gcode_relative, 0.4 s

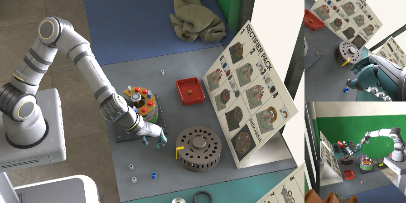R 462 -201 116, 0 1 -100, 97 -26 0, 24, tips 13 21 104, 20 58 105, 5 58 105. Base. Camera 315 -1001 1279, 12 64 -76, 98 -21 -2

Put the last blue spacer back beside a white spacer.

G91 G1 X-8.0 Y-42.0 Z-47.8 A-0.3 B0.2 C-5.6 S24.4
